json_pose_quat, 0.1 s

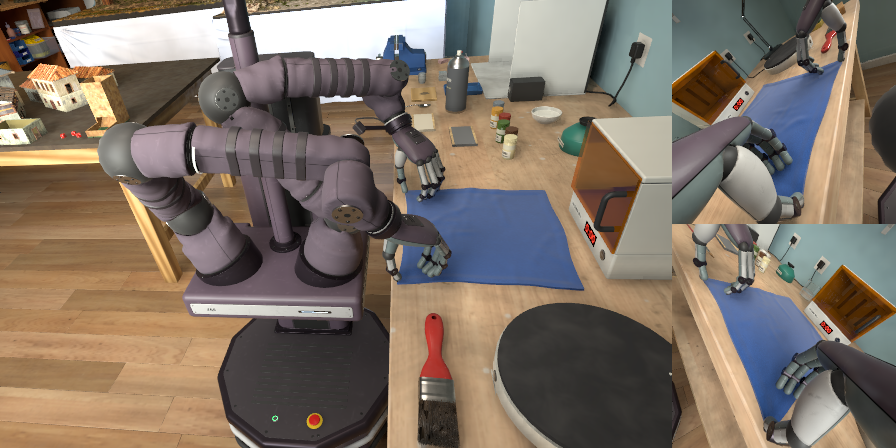R 256 334 898, -3 3 -100, -50 86 4, 39, tips 15 15 139, 21 68 140, 4 69 140, -12 70 136, -28 72 121. L -16 346 898, 3 2 -100, -71 -71 -4, 38, tips 15 -16 140, 21 -69 140, 4 -68 141, -12 -69 136, -28 -72 121. Camera 864 321 1458, -79 -15 -59, -12 99 -10
{"right": {"position": [0.256, 0.334, 0.898], "rotation": [0.008, 0.260, -0.965, -0.019], "gripper": 0.039, "thumb": [0.015, 0.015, 0.139], "index": [0.021, 0.068, 0.140], "middle": [0.004, 0.069, 0.140], "ring": [-0.012, 0.070, 0.136], "little": [-0.028, 0.072, 0.121]}, "left": {"position": [-0.016, 0.346, 0.898], "rotation": [0.017, -0.924, 0.383, -0.009], "gripper": 0.038, "thumb": [0.015, -0.016, 0.140], "index": [0.021, -0.069, 0.140], "middle": [0.004, -0.068, 0.141], "ring": [-0.012, -0.069, 0.136], "little": [-0.028, -0.072, 0.121]}}

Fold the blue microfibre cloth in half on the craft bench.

{"right": {"position": [0.256, 0.334, 0.894], "index": [0.021, 0.069, 0.140]}, "left": {"position": [-0.017, 0.346, 0.895], "thumb": [0.015, -0.015, 0.140], "middle": [0.004, -0.068, 0.140]}}
